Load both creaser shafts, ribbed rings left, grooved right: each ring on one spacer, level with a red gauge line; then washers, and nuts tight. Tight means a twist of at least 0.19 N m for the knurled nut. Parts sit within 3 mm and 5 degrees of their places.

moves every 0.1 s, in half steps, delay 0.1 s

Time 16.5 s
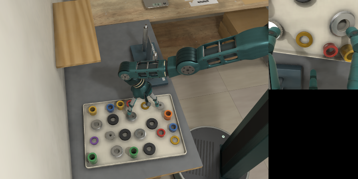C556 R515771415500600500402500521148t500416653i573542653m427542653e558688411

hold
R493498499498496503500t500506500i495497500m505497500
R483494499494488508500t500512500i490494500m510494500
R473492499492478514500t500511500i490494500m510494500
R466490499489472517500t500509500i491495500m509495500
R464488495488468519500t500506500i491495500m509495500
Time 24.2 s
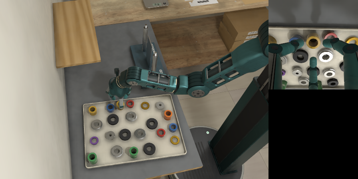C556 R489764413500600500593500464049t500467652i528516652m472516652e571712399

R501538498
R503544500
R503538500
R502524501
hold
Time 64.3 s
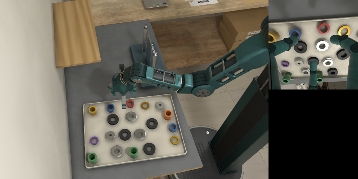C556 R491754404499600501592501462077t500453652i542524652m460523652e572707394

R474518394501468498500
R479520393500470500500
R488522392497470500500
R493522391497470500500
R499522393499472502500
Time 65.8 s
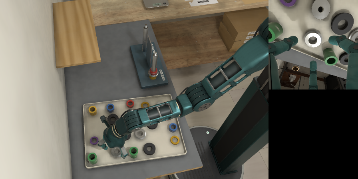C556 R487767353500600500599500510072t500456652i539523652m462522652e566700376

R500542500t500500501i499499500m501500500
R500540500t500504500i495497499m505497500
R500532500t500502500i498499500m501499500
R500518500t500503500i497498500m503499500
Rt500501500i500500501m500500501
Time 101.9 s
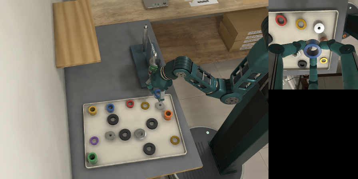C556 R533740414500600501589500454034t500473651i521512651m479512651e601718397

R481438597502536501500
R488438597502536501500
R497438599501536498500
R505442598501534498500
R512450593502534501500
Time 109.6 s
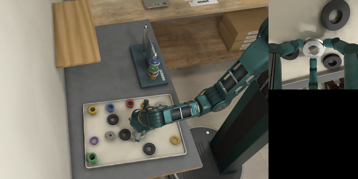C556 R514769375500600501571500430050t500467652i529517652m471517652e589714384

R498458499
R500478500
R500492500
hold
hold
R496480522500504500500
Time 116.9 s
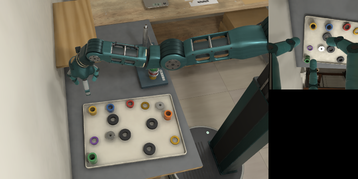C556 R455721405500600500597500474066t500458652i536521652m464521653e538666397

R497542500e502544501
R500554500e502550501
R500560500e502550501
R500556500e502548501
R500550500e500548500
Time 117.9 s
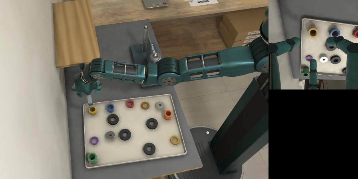C556 R455748405500600500597500474066t500458652i536521652m464521653e538691397

R500544500e502548501
R500546500e502548501
R500548500e502548501
R500546500e502548501
R500540500e502548501
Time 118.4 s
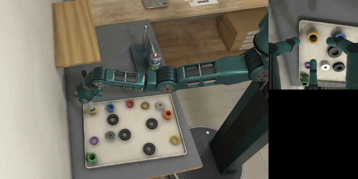C556 R455759405500600500597500474066t500458652i536521652m464521653e538701397

R500528500e500542500
R500518500
hold
hold
hold
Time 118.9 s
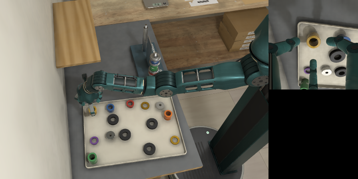C556 R455764405500600500597500474066t500458652i536521652m464521653e538708397

hold
hold
R499520502t500503501i497498501m504498500
R500538503t500504501m505497500
R500544503t500504500i496498500
R500538500t500506500i495497500m505497500
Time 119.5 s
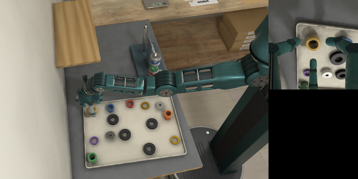C556 R455769405501600500597499474060t500461653i533519653m468519653e537708398

R500522500t500503499i497498499m503498499
R498508499t500506499i493496498m507496498
Rt500501500i499499500m501499500
Rt500503499i496498499m504498499
Rt500501501i500500501m501500501
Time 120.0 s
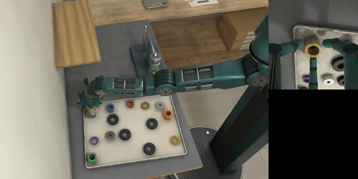C556 R455773405500600500597500474047t500467652i528516652m473515652e537706398

Rt500507501i495497501m506497501
Rt500510501i491495501m508495501
Rt500501500i498499500m502499500
Rt500504498i494497497m506496497
Rt500507496i490494495m510494495
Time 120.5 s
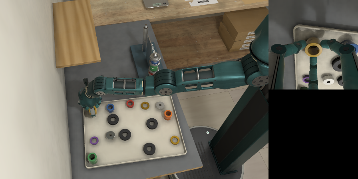C556 R455773405500600500597500474037t500473653i524514653m478513653e537706398

R500498500t500510496i489494495m511494495
R500488500t500508497
R503476500
R503460500
R500448500
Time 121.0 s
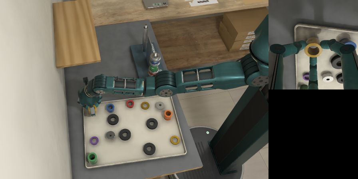C556 R455769405500600500597500474034t500474652i523513652m479512652e538709398

R499448502
R500460500
R500478500500500500500
hold
hold
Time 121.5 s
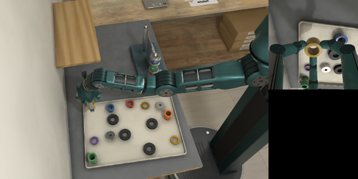C556 R455760405500600500597500474034t500474652i523513652m479512652e538708398

hold
R519484507501508498500
R542466517503518500500
R564458529503528500500
R578454540501532498500
R585454550500534500500
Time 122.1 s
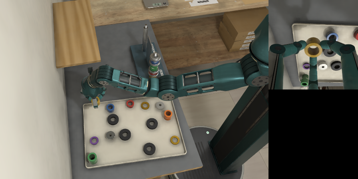C556 R464753410500600502592501460034t500474652i523513652m479512652e543721399

R585458560498534499500
R580464570498532499500
R574468578498528499500
R566472584498526499500
R559474591500524497500
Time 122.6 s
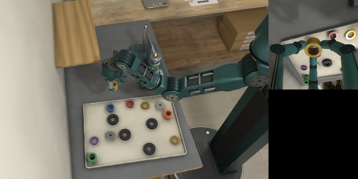C556 R485743427499600500577501436034t500474652i523513652m479512652e549729408

R551474595500524497500
R544474597500526497500i491494496m510493495
R537472599500528497500i491493496m510493495
R534470600498530499500i491493496m509493495
R533468601500532500500i491493496m509493496
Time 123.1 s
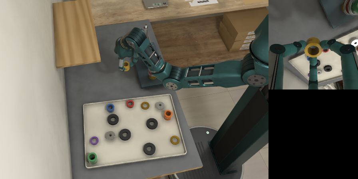C556 R498736453500600499559499419034t500474652i523513652m479512652e551724423

R534468600500534500500i491493496m509493496
R533464599500534500500i491493496m509493496
R534462597500534500500i491493496m509493496
R535462595503536500500i491493496m509493496
R537462592503534500500i491493496m509493496
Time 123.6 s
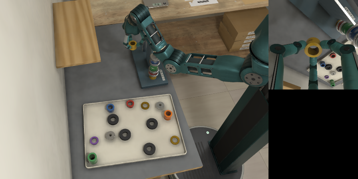C556 R507727479500600498531499405034t500474652i522513652m479512652e553713438

R541460590503534500500i491493496m509493496
R542462586502532501500i491493496m509493496
R536468568502526501500i491493496m509493496
R528476549503520500500i491493496m509492496
R514488524501512498500i491493496m509492496
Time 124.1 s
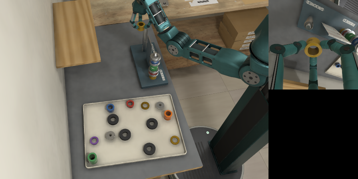C556 R517718501499600500503500400034t500474652i522513652m479512652e556700450

R505496506i491493496m509492496
Ri491493496m509492496
Ri491493496m509492496
R502500501i491493496m509492495
R510502510i492493496m509492495
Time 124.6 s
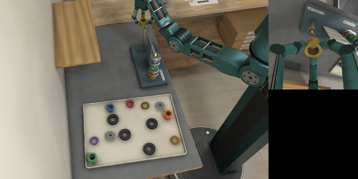C556 R518717503500600500500500400034t500474652i522513652m479512652e557700450

R521504519i492493496m509492495
R521516516i491492496m508492496
R514526511i492492496m508492496
R506532505i492492496m508492496
R502530501t500508497i492492496m508492496
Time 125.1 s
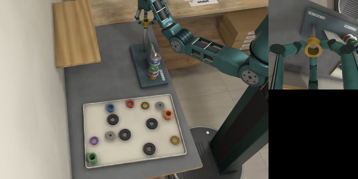C556 R522722507500600500500500400034t500474652i522513652m479512652e560704452

R500520500i492492496m508492496
Ri492492496m508492496
Ri492492496m508492496
Ri492492496m508492496
Ri492492496m508492496
R500500497i492492496m508492496
R501502498i492492496m508492496
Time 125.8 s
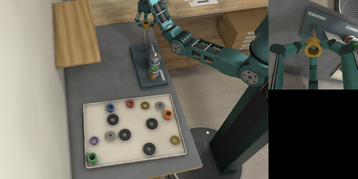C556 R522724507500600500500500400034t500474652i522513652m479512652e560705452

R501508498i492492496m508492496
R502514501i492492496m508492496
R501520498i492492496m508492496
R501524498i492492496m508492496
R501528498i492492496m508492496
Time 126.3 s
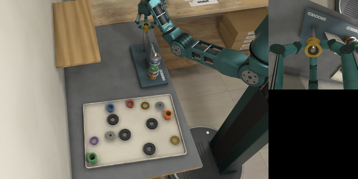C556 R522729506500600500500500400034t500474652i522513652m479512652e561709451

R504526498i492492496m508492496
R504516498t500509497i492492496m508492496
Ri493492497m508492496
Ri493492497m508492496
Ri493492497m508492496
Ri502501499
hold
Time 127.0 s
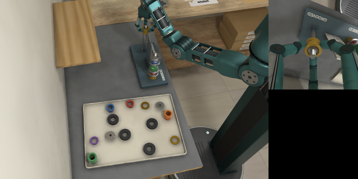C556 R522732506500600500500500400035t500474652i523514651m479512652e562711450

Ri502501499
Ri502501499
Rt500508497i503502500
Ri504502500
Ri505503501
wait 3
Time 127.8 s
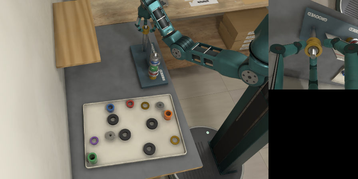C556 R522732507500600500500500400040t500474652i530517651m479512652e562711450

R502508497505500506500
R502518497509500515500
R504528498513500523500
R507532498516500528500
R507536498517500531500
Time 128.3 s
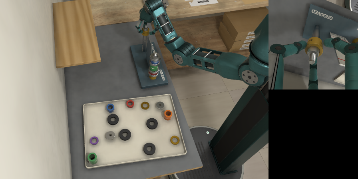C556 R522738507485598510499510400039t500475652i530518651m480512651e567724447

R507536498517500531500
R507536498517500531500
R507538498515500529500
R507548498516500528500
R505560496516500525500
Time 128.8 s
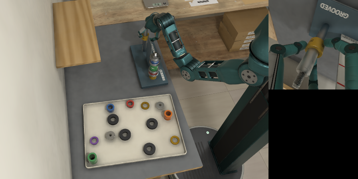C556 R522748507459588524495524403038t500476651i530518651m480512651e579743438

R505572496509500517500
R504580498504500508500
R504570498i504502500
R504548498
R504524498i504502500
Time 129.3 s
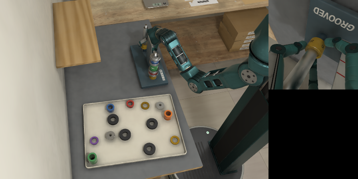C556 R522765507452584527493527404041t500475652i534519652m480512651e587751430

Ri501501500
Ri499500500
hold
Rt500505498m506496497
R504500498t500502499i501500500m502499499
R504492498t500499500m499500500
R506468495t500499500i502501500
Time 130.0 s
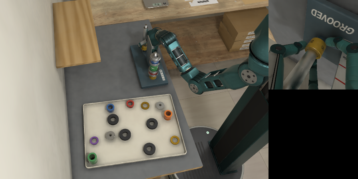C556 R522766507452583527493527404043t500475652i534520652m479512652e587752430

R508440496t500498500i503502500m499501500
R503414502500500497500t500496500i504502500m497502500
R495402509496500492500t500490501i505503501m490506501
R488406516490500480500i503502501
R485418519485502471500i500500501
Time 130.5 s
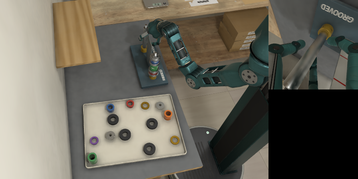C556 R523746507456586526494526404056t500467652i539523652m473516652e579741439

R487412513481502465500t500497500i498499500m497502500
R493404499481500465500i497498500
R493414479484496472500i496498500
R489436461486494479500i496498500
R473470436491486483500i496498500
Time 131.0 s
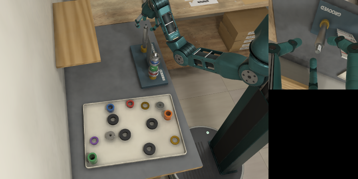C556 R521726508480597513499513401061t500463652i537521653m468518652e565719449

R458500414493480487500i496498500
R452522399496476492500
R456532397498476493500
R463538398499476494500
R467536399499476494500
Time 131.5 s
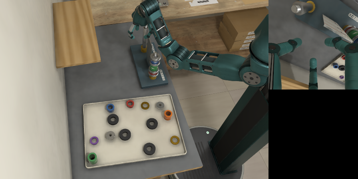C556 R510727482490599504520506402057t500463652i532519653m468518652e556721436

R471538397498476496500
R472540395498474496500
R475540395498474496500
R478538394498474496500
R481538394500474497500
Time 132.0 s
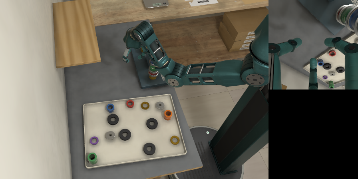C556 R503737454493600502543505410057t500463652i532519653m468518652e554731419

R484538394500472497500
R485536392499472494500
R486534393499472494500
R489536390500472497500
R490536389498472499500
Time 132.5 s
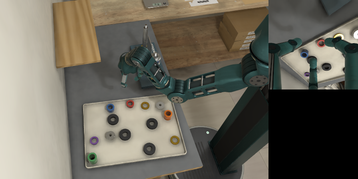C556 R499747425497600501565503424057t500463652i532519653m468518652e557739402

R492536393500472497500
R494534394500474497500
R494536394500474497500
R494536394498472499500
R495536392498472499500
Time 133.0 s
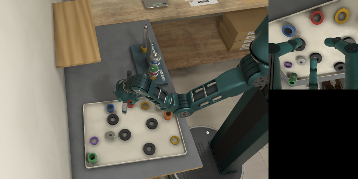C556 R497757396499600501582501442057t500463652i532519653m468518652e561744388

R495534395498474499500
R497528412498480499500
R498520438498486499500
R500512467
R500504490499498502500
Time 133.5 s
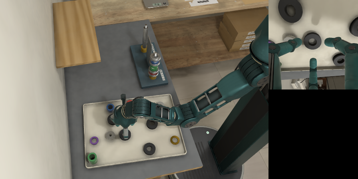C556 R496764373501600501591500459057t500463652i532519653m468518652e564744380

hold
hold
R500516503t500497500i502501500m497502500
R498532503i503502500
R498542503
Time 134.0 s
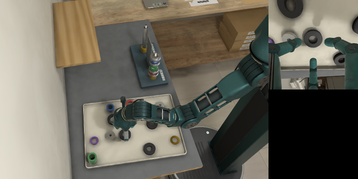C556 R496767373500600500591500459060t500461652i533519653m467519652e566746380

R500542503
R500538503
R500532500
R500520500
hold
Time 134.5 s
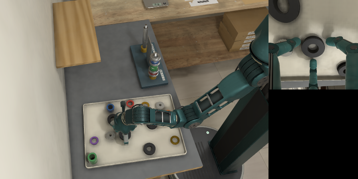C556 R496777374500600500591500459064t500460652i535520653m465520652e569749381

hold
hold
Rt500506500i495497500m505497500
Rt500511500i490494500m510494500
Rt500509500i492496500m507496500
Rt500503499i495497499m504497499
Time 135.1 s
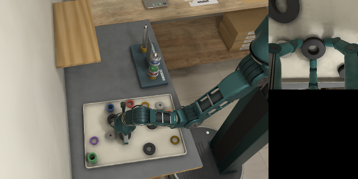C556 R496777374500600500591500459052t500466653i530517653m470517653e569749381

Rt500505498i492495497m508495497
Rt500508497i489493496m511494496
R500494500
R500484500i490494496
R500468500
R500452500
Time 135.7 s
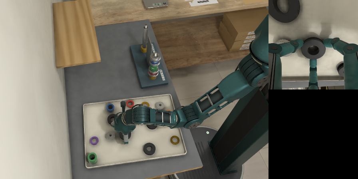C556 R496774374500600500591500459051t500467652i529517652m471517652e568748381

R500446500
R500454500
R500470500
R500486500
hold
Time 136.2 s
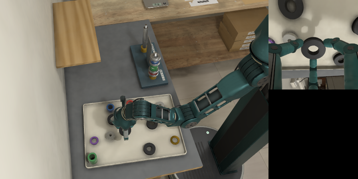C556 R496764374500600500591500459051t500467652i529517652m471517652e564745380

hold
R502492527502504501500
R507482556502512504500
R515474582502518504500
R518468597504522505500
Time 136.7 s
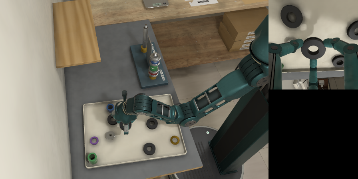C556 R497761384498600501588503452051t500467652i529517652m471517652e564745384

R519466606504526505500
R518466607504528505500
R515466605502528504500
R514466607502528504500
R511468607502528501500
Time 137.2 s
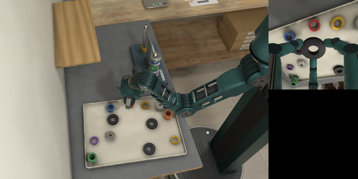C556 R502751413493600504573508432051t500467652i529517652m471517652e562745396

R509468606502528501500
R509466606502528501500
R506464606500528500500
R506464606500528500500
R505464608500528500500
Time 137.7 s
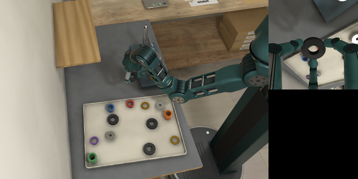C556 R504742442494600506553508415051t500467652i529517652m471517652e557737412

R508464607500526500500
R512464605498526499500
R515462605498526499500
R519460603498524499500
R523458601498524499500
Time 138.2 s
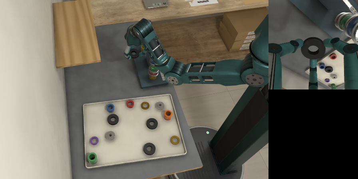C556 R507733470497600505531505405051t500467652i529517652m471517652e554724429

R526458601498524499500i491494497m510493496
R530458599497524498500
R534460597497524498500
R540464592498522499500
R544472584497520500500i491494497m510493497
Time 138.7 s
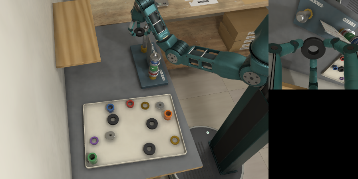C556 R516722496500600502509502400050t500467652i529517652m471517652e556708446

R538492562497516500500i491494497m510493497
R530514543500512500500i491494497m510493496
R514534521i491494497m510493496
R504544505500502500500i491494497m510493496
R500530497i491494497m510493497
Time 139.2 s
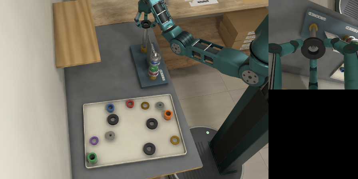C556 R522727507500600500500500400050t500467652i529517652m471517652e561707451

R501510498i491494497m510493497
Ri491494497m509493497
Ri491494497m510493496
Ri491494497m510492496
R498500499i491494497m510492496
R497502500i491494497m509493497
